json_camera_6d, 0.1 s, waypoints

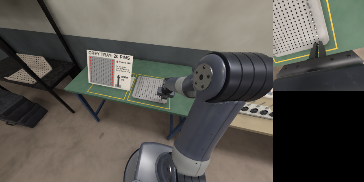R 205 49 736, 7 40 91, 97 18 -15, 7. Base. Camera 665, 0 -64 -76
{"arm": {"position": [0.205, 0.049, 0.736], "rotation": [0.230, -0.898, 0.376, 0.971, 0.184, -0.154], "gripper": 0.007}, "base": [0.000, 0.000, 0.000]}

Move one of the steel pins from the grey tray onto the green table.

{"arm": {"position": [0.215, 0.049, 0.729], "rotation": [0.221, -0.897, 0.382, 0.973, 0.177, -0.147], "gripper": 0.005}, "base": [0.000, 0.000, -0.001]}
